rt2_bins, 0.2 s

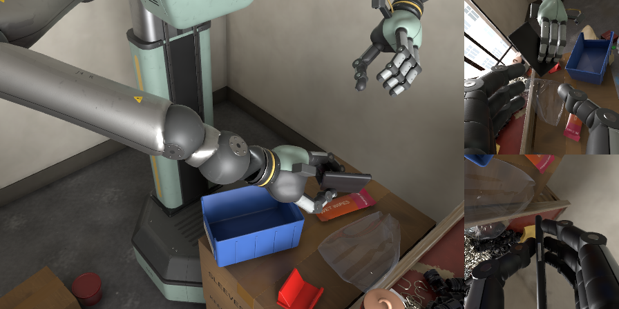R 571 -118 173, 28 79 -55, -57 60 56, 2, tips 0 -12 143, 23 8 146, 0 8 146, -23 7 146. L 518 43 293, 31 -82 -48, -87 -4 -49, 39, tips 0 29 145, 23 -28 147, 0 -28 147, -23 -28 147. Camera 859 -576 711, -57 47 -67, 64 77 -1

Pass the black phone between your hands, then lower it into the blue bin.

0 126 137 133 112 87 157 255 128 128 128 128 128 128 128 128 128 128 128 128 128 128 128 128 128 128 175 128 128 128 128 128 128 128 128 128 128 128 128
